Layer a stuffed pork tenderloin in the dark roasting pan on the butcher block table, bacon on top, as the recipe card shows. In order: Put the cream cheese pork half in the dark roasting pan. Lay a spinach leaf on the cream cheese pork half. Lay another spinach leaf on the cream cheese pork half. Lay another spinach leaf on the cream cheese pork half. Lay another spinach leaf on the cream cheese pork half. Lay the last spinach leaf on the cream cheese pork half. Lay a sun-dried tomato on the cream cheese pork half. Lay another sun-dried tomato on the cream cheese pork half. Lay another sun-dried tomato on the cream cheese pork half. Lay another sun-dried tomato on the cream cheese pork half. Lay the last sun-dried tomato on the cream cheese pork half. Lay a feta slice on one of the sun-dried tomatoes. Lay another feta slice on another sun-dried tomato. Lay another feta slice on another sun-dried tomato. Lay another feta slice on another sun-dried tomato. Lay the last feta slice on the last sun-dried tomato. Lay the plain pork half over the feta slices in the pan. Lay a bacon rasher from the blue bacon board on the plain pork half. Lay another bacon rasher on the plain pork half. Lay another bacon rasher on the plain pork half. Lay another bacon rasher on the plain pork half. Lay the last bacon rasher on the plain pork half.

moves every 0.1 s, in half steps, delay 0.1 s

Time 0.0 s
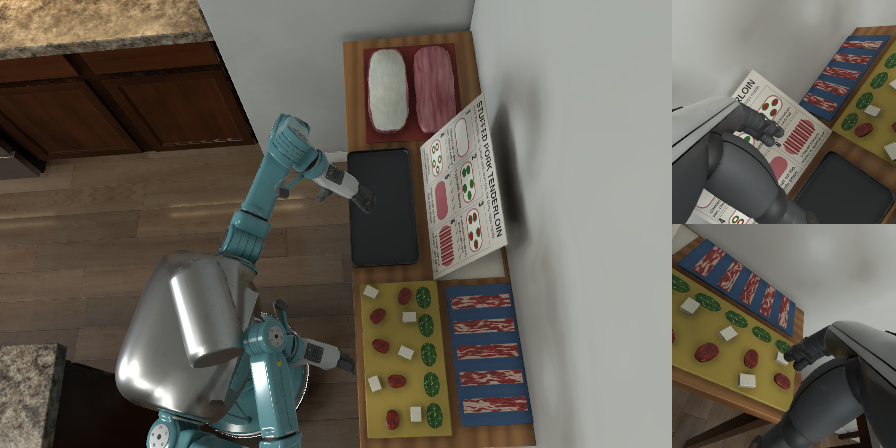C567 R461828298500600500597500475096t515488623i521606624m504606625e440799234 L474797383500600500403500525096t515512623i521394624m504394625e438804434

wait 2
R500502500
Re498498499 L500502500e497498503
Le496498505
Re497494497 Le493494506
hold
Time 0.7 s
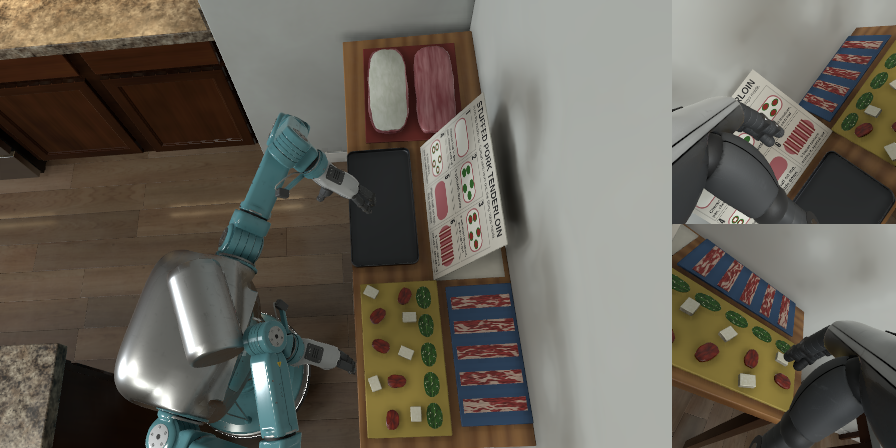C567 R461828298500600500597500475096t515488623i521606624m504606625e440798234 L474797383500600500403500525096t515512623i521394624m504394625e437804435

Re495490496 Le488492508
Re493488495 Le486490510
R500500500e493486495 L500500500e485486511
Re493488495 Le486488510
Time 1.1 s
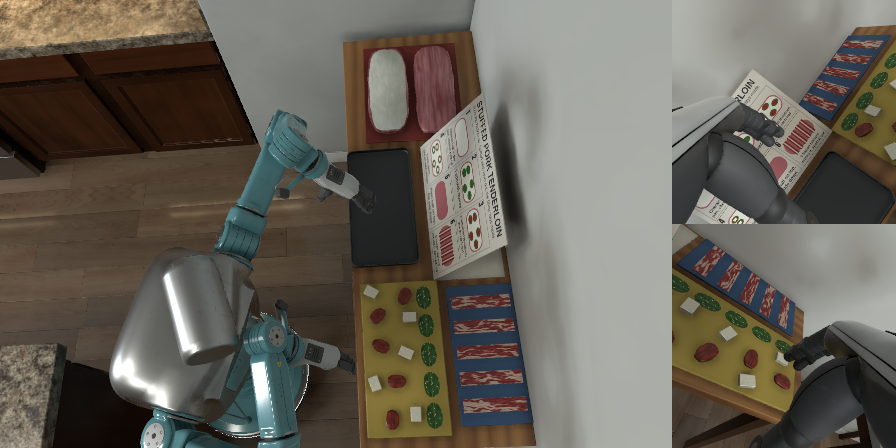C567 R461828298500600500597500475096t515488623i521606624m504606625e439795233 L473797383500600500403500525096t515512623i521394624m504394625e435801437

Re493486495 Le483486511
Re493486497 Le483486511
Re491482496 Le481484512
Re491482496 Le481482512
